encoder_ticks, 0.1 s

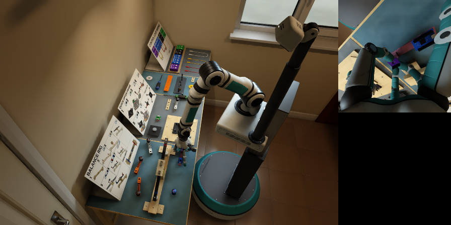R joints -47 46 123 0 11 27, 328 292 22, 0 0 -100, 94 34 0, 16, tips 0 -16 131, 112 -37 129, 8 14 131, -7 14 131, -111 -36 131. Torso joints 780. Base. Camera -18 1058 1378, 33 -56 -76, -86 -52 1
1509,2571,3451,2053,2169,2358,16,0,-16,131,112,-37,129,8,14,131,-7,14,131,-111,-36,131,780,0,0,2048

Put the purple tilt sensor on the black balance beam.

1502,2550,3455,2034,2191,2385,1,0,0,118,112,-37,129,2,1,121,-2,0,121,-111,-36,131,780,0,0,2048
